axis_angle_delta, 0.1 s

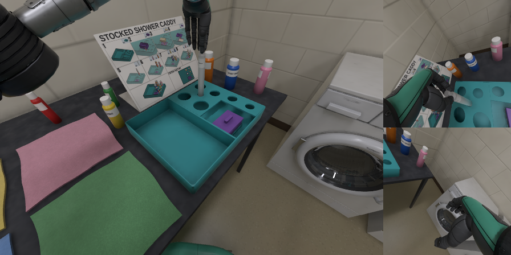R 407 -461 193, 0 0 -100, 99 -17 0, 82, tips 15 -2 124, 21 95 125, 3 95 125, -13 95 121, -27 96 106. L 675 24 238, 3 -2 -100, -100 5 -3, 9, tips 15 -33 124, 21 -57 126, 4 -56 125, -12 -51 122, -28 -53 109. Base. Head 6 34. Camera 183 9 390, 67 8 -73, 10 -100 -2

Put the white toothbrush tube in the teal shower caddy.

right position: 0.0 0.0 0.0; gripper: 8.2; thumb: 0.0 0.0 0.0; index: 0.0 0.1 0.0; middle: 0.0 -0.1 0.0; ring: 0.0 0.0 0.0; little: 0.0 0.0 0.0
left position: -0.1 0.0 -0.2; gripper: 0.0; thumb: 0.2 -1.6 -0.5; index: -0.1 1.3 -0.5; middle: 0.0 0.5 -0.2; ring: 0.0 0.0 0.0; little: 0.0 -0.1 0.0
base: 0.0 0.0 0.0
